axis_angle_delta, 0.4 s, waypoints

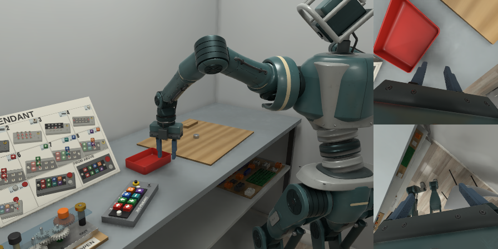R 358 -212 204, 0 0 -100, 0 -100 0, 110. L 130 575 69, 1 0 -100, -41 -91 0, 42. Base. Camera -919 695 549, 93 -17 -33, -18 -98 0

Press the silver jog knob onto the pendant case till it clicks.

right position: 0.0 0.0 0.0
left position: 12.9 -7.5 0.0; rotation: -0.49 -0.85 0.20 0.2
base: 0.0 0.0 0.0
